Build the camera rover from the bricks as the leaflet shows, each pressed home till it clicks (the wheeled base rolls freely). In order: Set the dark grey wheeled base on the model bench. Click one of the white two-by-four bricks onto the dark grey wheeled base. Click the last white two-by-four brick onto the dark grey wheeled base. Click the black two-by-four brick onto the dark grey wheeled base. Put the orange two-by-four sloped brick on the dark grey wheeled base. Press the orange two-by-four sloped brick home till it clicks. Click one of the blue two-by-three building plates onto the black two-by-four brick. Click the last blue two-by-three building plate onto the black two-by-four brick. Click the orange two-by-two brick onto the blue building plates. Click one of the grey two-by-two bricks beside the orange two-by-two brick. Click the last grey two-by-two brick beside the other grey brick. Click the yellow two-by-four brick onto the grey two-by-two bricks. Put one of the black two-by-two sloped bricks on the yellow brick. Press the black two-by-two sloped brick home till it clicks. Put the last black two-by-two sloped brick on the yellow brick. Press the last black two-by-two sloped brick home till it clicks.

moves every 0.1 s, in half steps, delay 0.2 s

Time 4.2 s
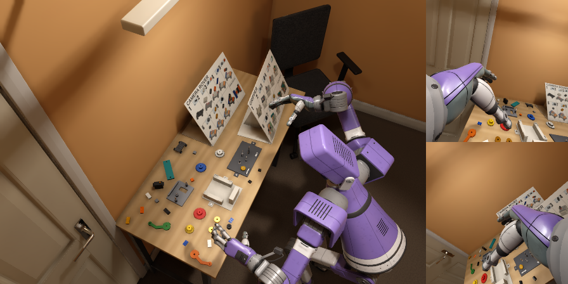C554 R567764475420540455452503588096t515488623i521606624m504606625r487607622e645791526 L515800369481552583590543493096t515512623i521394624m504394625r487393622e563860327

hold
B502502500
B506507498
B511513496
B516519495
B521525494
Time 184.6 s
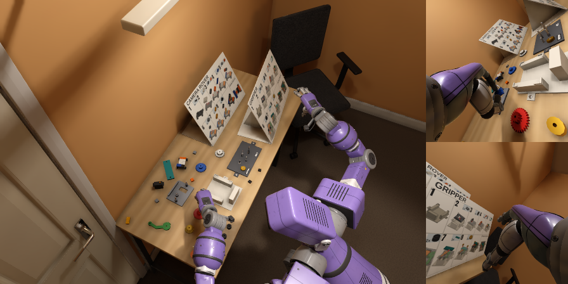C554 R605808529489577562474437573096t515488623i521606624m504606625r487607622e671836464 L485848422469589533512538408004t518467607i518441608m507455563r490457556e493817310

R520520523501516506500 L489506504515508517500
R512516513501510504500 L493508503508506512500t500496498i501505498
R505510505 L495510503t500498498i501503498m500500501r500500501
L498506502502500500500m500500502r500501502
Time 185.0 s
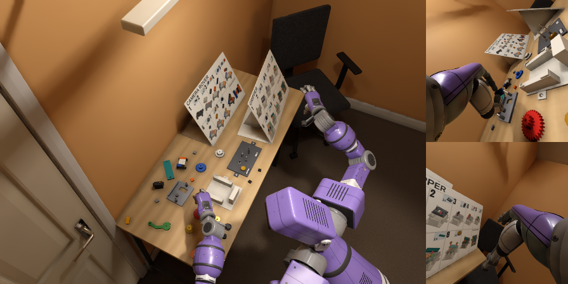C554 R611812535493577564491436576096t515488623i521606624m504606625r487607622e671839463 L482848423458578547498551414004t518467607i518441608m507455563r490457556e494824305

R500502500 L500502500502500500500i500503498
Lt499498499m500501502r500501502
L500500500
hold
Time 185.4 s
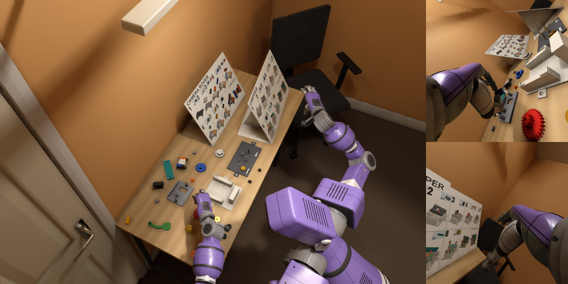C554 R612813536493577564492436576096t515488623i521606624m504606625r487607622e671840462 L481849424457576548497552415004t518467606i518441608m507455565r490458558e494826305

hold
B503498500
B509493500
B519486499
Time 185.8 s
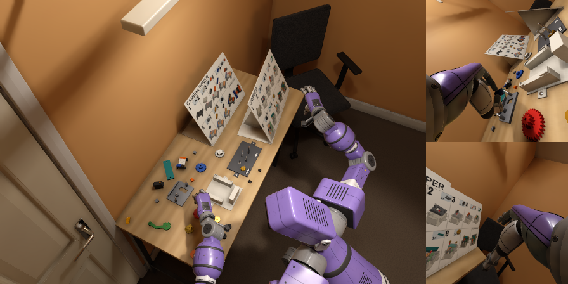C554 R612813536493577564492436576096t515488623i521606624m504606625r487607622e671840462 L481849424457576548497552415004t517467607i518441608m507456566r490458559e494826305

B528479499
B536473499
B541470499
B544467498
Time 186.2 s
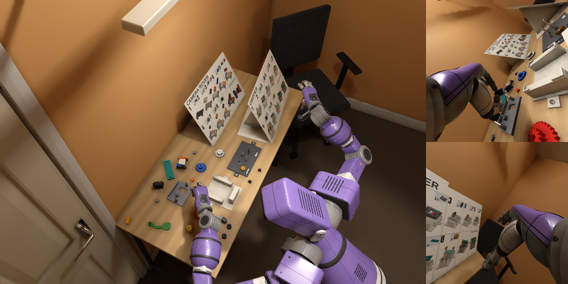C554 R608813546494576564492436576096t515488623i521606624m504606625r487607622e668840471 L478849435457576548497552415004t517467607i518441608m507456566r490458559e491826314

B544467498
B543468498
B538471499
B533475499
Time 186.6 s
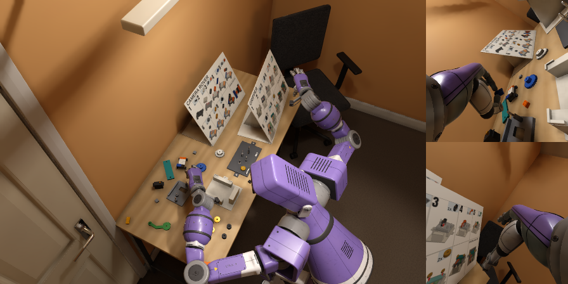C554 R602814569494577564493436576096t515488623i521606624m504606625r487607622e662840493 L471850458458577548496552415004t517467607i518441608m507456566r490458559e484826336

B525482499
B516488499
B506495500
hold
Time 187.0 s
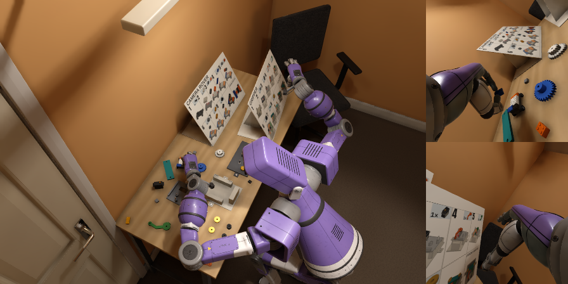C554 R598814585494577564493436576096t515488623i521606624m504606625r487607622e657840510 L466850475458577548496552415004t517467607i518441608m507456566r490458559e478826354

hold
hold
hold
hold
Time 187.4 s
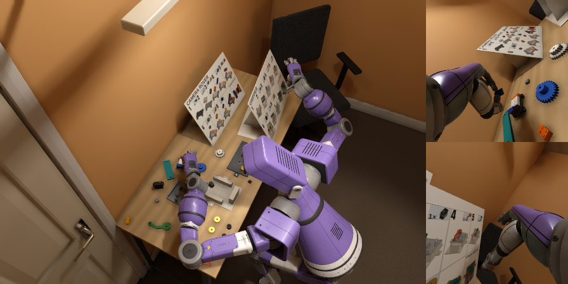C554 R598813585494576564493436576096t515488623i521606624m504606625r487607622e656840512 L466849475458576549496552415004t517467607i518441608m507456566r490458559e477826356

hold
L496498501493502496500
L491500506485504493500
L484506509476506489500t501498499i501504498m500500501
L479518510466508485500
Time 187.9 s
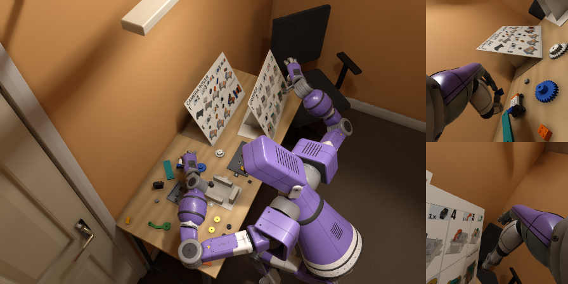C554 R597813586494577564493436576096t515488623i521606624m504606625r487607622e656840512 L466850475459578547496550414004t517467607i518441608m507456566r490458559e477825357

L475526513461510481500
L472532515459512479500t500496498i501504498m500499499r500500499
L474534515461512480500i501505498m500499498r500499498
L481534514465510480500t500495497i501505497m500500497
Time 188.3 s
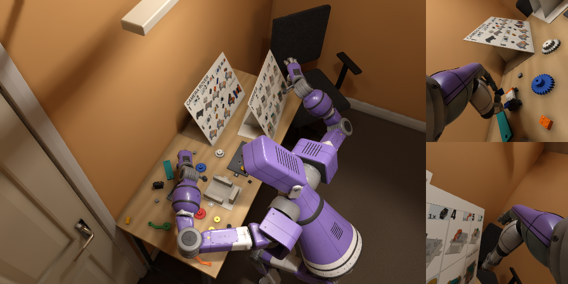C554 R597813586494577564493436576096t515488623i521606624m504606625r487607622e656840512 L462854477469590530495530405004t518468607i519441607m507456567r490458559e476813365

L485532511473508484500t500494497i500506497m500500498r500499498
L488528508480506488500m500500498
L493520503489504494500i501506497m500499499
L498512502497502497500
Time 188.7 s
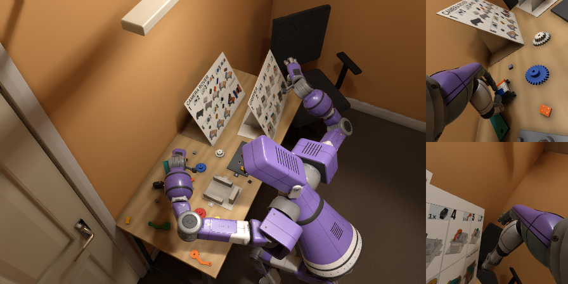C554 R597813586494577564493436576096t515488623i521606624m504606625r487607622e656840512 L457861479484598507490506401004t518468607i519441607m507456564r490457557e476812379

Lt500495497i501505497
Lt500497498i500503498
Li500503499m500501502r500501501
Lr500501502
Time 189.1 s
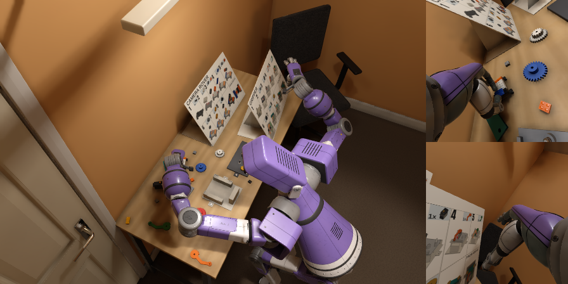C554 R597813586494577564493436576096t515488623i521606624m504606625r487607622e656840512 L457864479488599502488501401005t518468607i518441607m507455563r490457556e476814383

Lm500501503r500501502
hold
hold
L506502501497500497500
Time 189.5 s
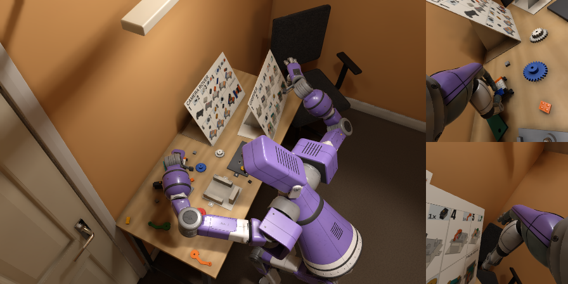C554 R597813586494577564493436576096t515488623i521606624m504606625r487607622e656840512 L457864479487599502488501401004t518467607i518441608m507456565r490458558e476814383

L511504504495500495500
L515504507493500494500
L513506505
L507506504497500497500
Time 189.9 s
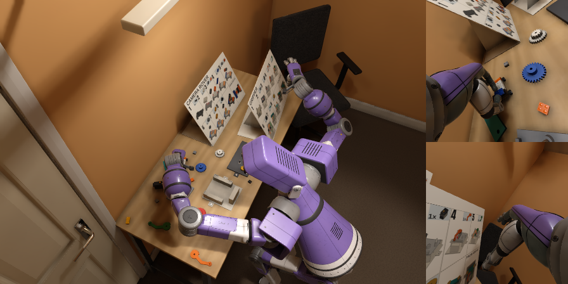C554 R597813586494577564493436576096t515488623i521606624m504606625r487607622e656840512 L458865480489599501488499401004t518467607i518441608m507456566r490458558e476814384

L502508500
L500508500
L500508500
hold
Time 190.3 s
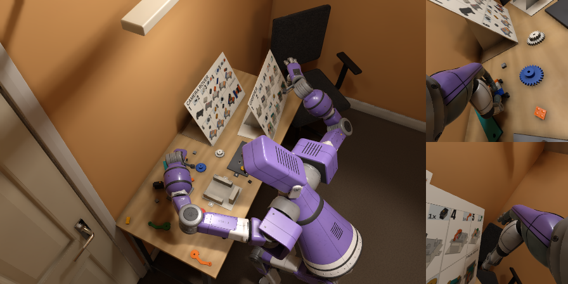C554 R597813586494577564493436576096t515488623i521606624m504606625r487607622e656840512 L460866480492600497488496401004t518467607i518441608m507456566r490458558e477814386

hold
hold
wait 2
L498500500505500503500
L498500498509500504500
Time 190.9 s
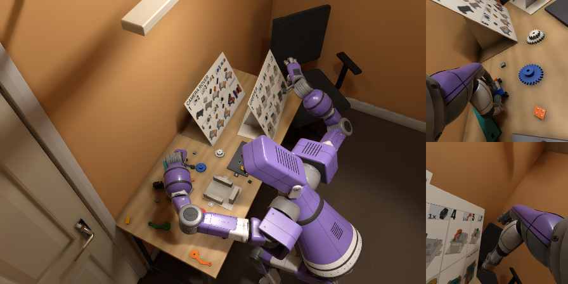C554 R597813586494577564493436576096t515488623i521606624m504606625r487607622e656840512 L460867480491600497488496401004t518467607i518441608m507456566r490458558e477815386

L498500498
hold
L498504502
hold
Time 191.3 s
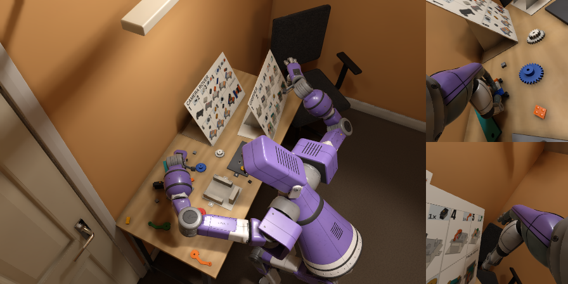C554 R597813586494577564493436576096t515488623i521606624m504606625r487607622e656840512 L460867480490599502488500401004t518467607i518441608m507456566r490458558e476815384

hold
Lt500498499i501504498r500500501
L500504500
Lt500497499i501505497m500500499r499500500
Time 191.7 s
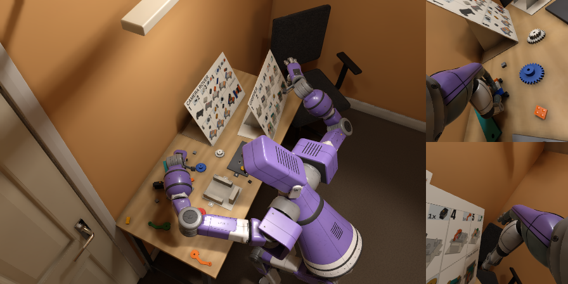C554 R598813586494577564493436576096t515488623i521606624m504606625r487607622e656840512 L459867480490599502488500401004t518467607i518441608m507456566r490458558e476816384

Lt500496498m500499498r500499498
Li501506497
Lt500495498m500499498r500499498
Lt500494497
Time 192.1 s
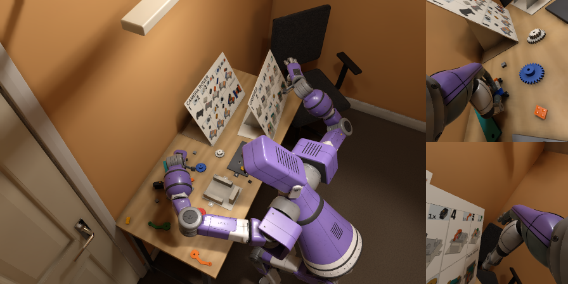C554 R598813586494577564493436576096t515488623i521606624m504606625r487607622e656840512 L459867480490599502488500401004t518467607i518441607m507456565r490458558e476816384

hold
L500500500i501507496m500500499
hold
L500498500499500504500t500496498i501506497
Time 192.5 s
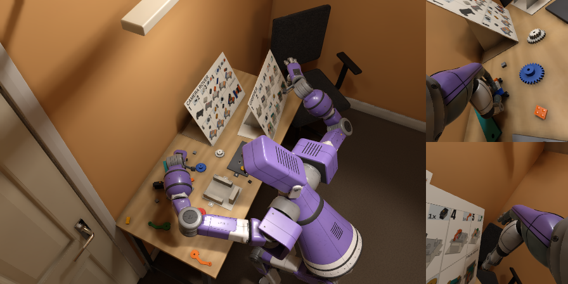C554 R598813586494577564493436576096t515488623i521606624m504606625r487607622e656840512 L459867480490599502488500401005t518467607i518441607m507455563r490457556e476816384

L500498498501498506500t500498499i501504498
Li501503498m500501502r500501501
L500502500500500502500m500501503r500501502
hold
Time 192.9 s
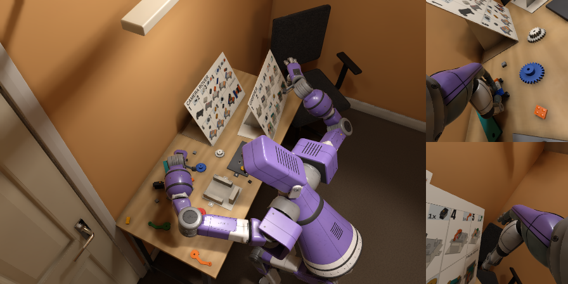C554 R597813586494577564493436576096t515488623i521606624m504606625r487607622e656840512 L459867480487599502489500401005t518468607i518441607m507455563r490457556e476815384

L500504500i500503499m500500502
hold
hold
Lt500497498r500500501
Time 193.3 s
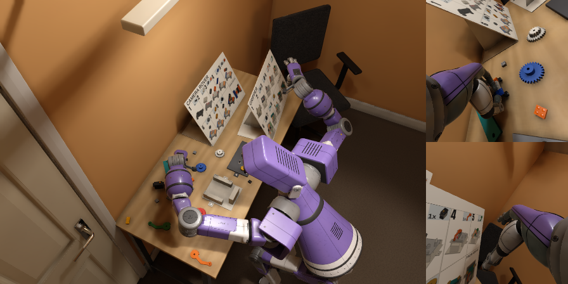C554 R598813586494577564493436576096t515488623i521606624m504606625r487607622e656840512 L459867480486599501488500401004t518468607i518441607m507456566r490458558e476815384

Li501504498m500500499r501500500
Lt500496498i501505498m500500498r500500499
Lt500495498i501506497r500499498
Lm500499498
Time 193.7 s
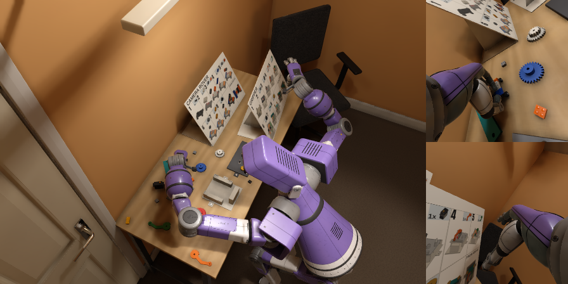C554 R597813586494577564493436576096t515488623i521606624m504606625r487607622e656840512 L459867480486599501488500401004t518467607i518441607m507456566r490458559e476815384

Li501507497r500499499
Lr500500499
Lm500500499
L500500500
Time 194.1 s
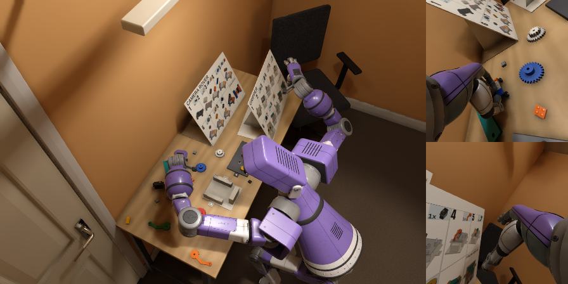C554 R598813586494577564493436576096t515488623i521606624m504606625r487607622e656840512 L459867480487599501488500401005t517467607i518441608m507455564r490457557e476815384

Le500494500
L498498500502500502500i501506497
L500498498501498504500t500497499i501504498
L500500498501498504500t500498499i501503498m500500501r500500501
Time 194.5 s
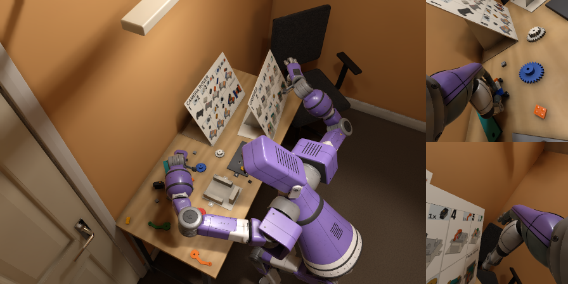C554 R597813586494577564493436576096t515488623i521606624m504606625r487607622e656840512 L459867480486599501488500401005t517468607i518441608m507455563r490457556e476814384

Lm500501502r500501502
L500502500m500501503
L500504500r500501502
hold
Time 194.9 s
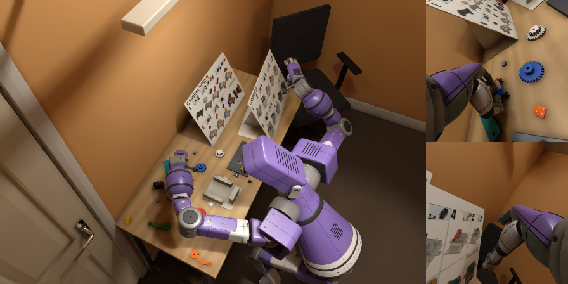C554 R597813586494577564493436576096t515488623i521606624m504606625r487607622e656840512 L459867480484599502489500401004t517468607i519441607m507456564r490458557e476813383

Lt500497498m500500501
Li500504498
Lt500496498m500500499r500500499
Lt501496498i501506497m500499498r500499498
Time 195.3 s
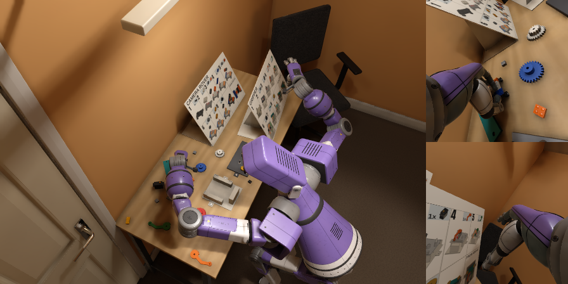C554 R597813586494577564493436576096t515488623i521606624m504606625r487607622e656840512 L459867480484599502489500401004t517467607i519441607m507456566r490458559e476814383

Lt501495498m500499498
Li501507497m500499498r500499498
Lt501494497
hold
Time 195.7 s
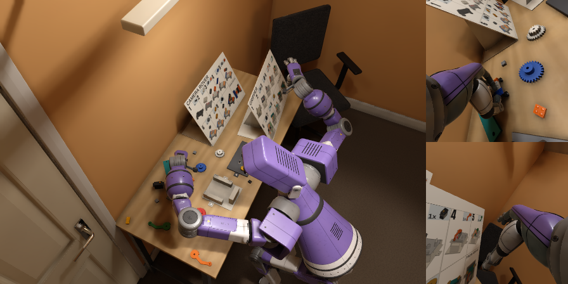C554 R597813586494577564493436576096t515488623i521606624m504606625r487607622e656840512 L459867480484599502489500401004t517467607i518441607m507455564r490457557e476814383

hold
hold
L500500500
L502496498500500502500
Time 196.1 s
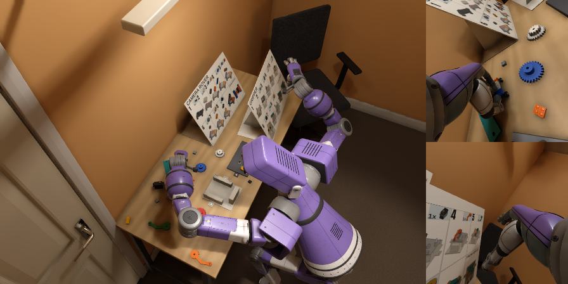C554 R598813586494577564493436576096t515488623i521606624m504606625r487607622e656840512 L459867480484599502489500401005t517467607i518441608m507455563r490457556e476814383

Lt500495498i501506497m500500499
Lt500497499i501504498
Lt500498498i501503498m500501502r500501501
Lr500501502
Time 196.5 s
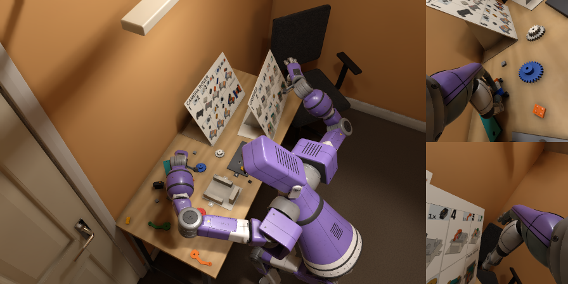C554 R598813586494577564493436576096t515488623i521606624m504606625r487607622e656840512 L460867479483599502489500401005t518468607i518441608m507455563r490457556e476813382

Lm500501503r500501503
Lt500498499
hold
hold
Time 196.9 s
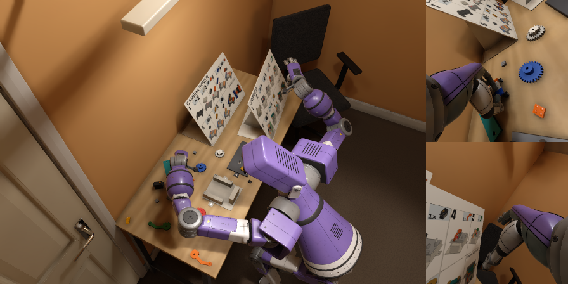C554 R597813586494577564493436576096t515488623i521606624m504606625r487607622e656840512 L459867479483599502489500401004t518467607i519441607m507456565r490458558e476813382

L498502502497502497500
L494502501495502493500
L496502501497502493500
hold
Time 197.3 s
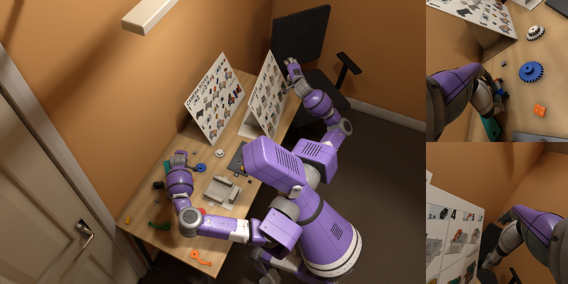C554 R597813586494577564493436576096t515488623i521606624m504606625r487607622e656840512 L459867480485599500488499401004t518468607i519441607m507456566r490458559e476813383

L500502500
hold
L500502500
hold
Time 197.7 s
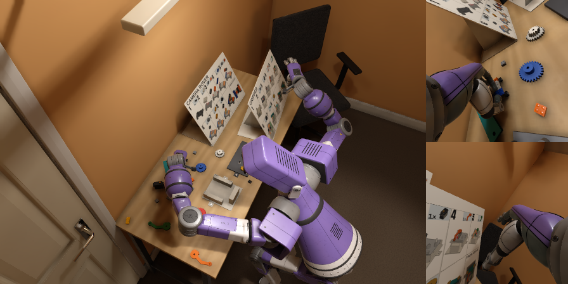C554 R597813586494577564493436576096t515488623i521606624m504606625r487607622e656840512 L459867480487599500488498401004t518468607i519441607m507456566r490458559e476814384

hold
hold
hold
hold
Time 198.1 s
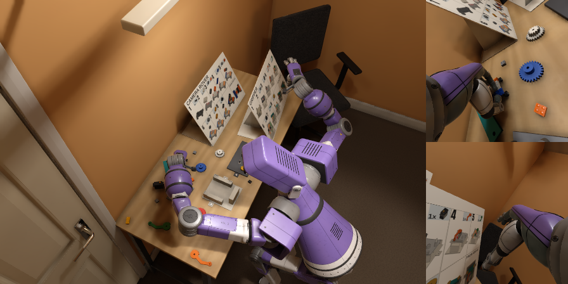C554 R597813586494577564493436576096t515488623i521606624m504606625r487607622e656840512 L459867480487599500488498401004t518468607i519441607m507456566r490458559e476814384

Lt500499499i500501499
Lt500500501i500501500
Lt500501500i500499500
Lt500502500i500498500
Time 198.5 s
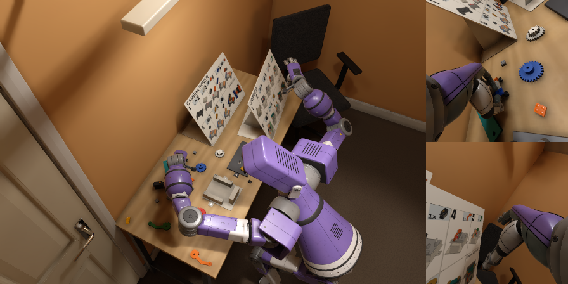C554 R597813586494577564493436576096t515488623i521606624m504606625r487607622e656840512 L459867480487599500488498401004t518467607i519441607m507456566r490458559e476814384

Lt500503500i500497500
Lt500503500i500496500
Lt500503500i500496500
Li499496501
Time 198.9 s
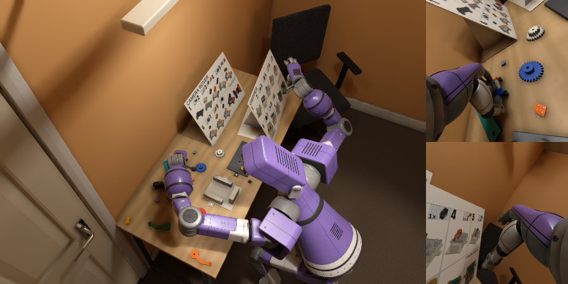C554 R597813586494577564493436576096t515488623i521606624m504606625r487607622e656840512 L459867480487599500488498401008t518470607i519439607m507456566r490458559e476814384

hold
hold
hold
hold
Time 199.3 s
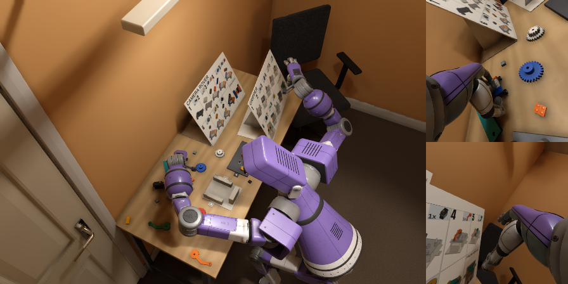C554 R598813586494577564493436576096t515488623i521606624m504606625r487607622e656840512 L459867480487599500488498401012t518472607i518435607m507456566r490458559e476814384

L500500500
L500496500
L500494500i500501500
L500492500i500501500m500500502r500500501
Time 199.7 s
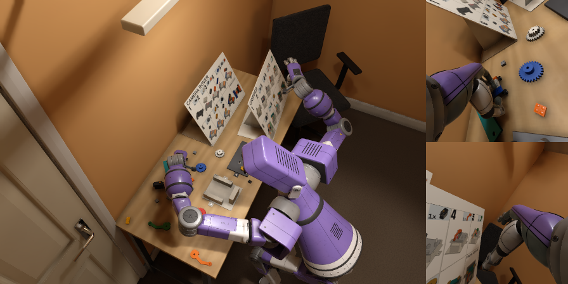C554 R597813586494577564493436576096t515488623i521606624m504606625r487607622e656840512 L459867480487599500488498401012t518472607i518435607m507456566r490458559e476814384

L496492499m500501505r500501504
L492492500i500499500m500500506r500501505
L491494502t500499499m500500505r500501505
hold
